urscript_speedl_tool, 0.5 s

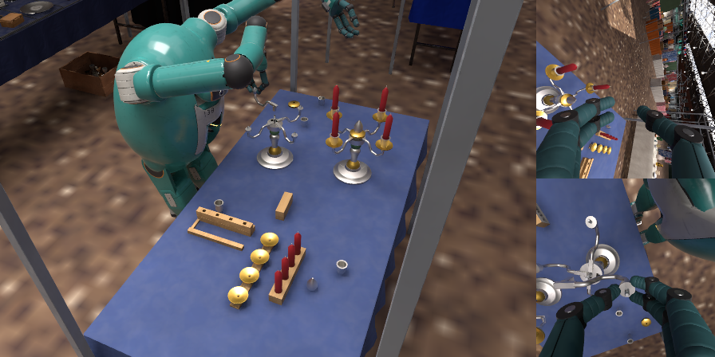R -58 838 1448, -5 100 4, -74 -6 67, 11, tips 0 -15 144, 12 14 146, -12 12 146. L 269 607 1427, 48 42 -77, 1 -88 -47, 30, tips 0 24 145, 12 -23 147, -12 -23 146. Base. Camera 1883, -1 66 75, 100 2 0

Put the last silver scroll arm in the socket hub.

speedl(in_tool([-0.060, 0.039, 0.072, -0.01, -0.02, 0.35]), a=5) # right
rq_move(254) # right
set_thumb([0.000, 0.000, 0.000]) # right
set_index([0.000, 0.000, 0.000]) # right
set_middle([0.000, 0.000, 0.000]) # right
speedl(in_tool([0.000, 0.000, 0.000, 0.00, 0.00, 0.00]), a=5) # left
rq_move(193) # left
set_thumb([0.000, 0.000, 0.000]) # left
set_index([0.000, 0.000, 0.000]) # left
set_middle([0.000, 0.000, 0.000]) # left
set_base([0.000, 0.000, 0.000])
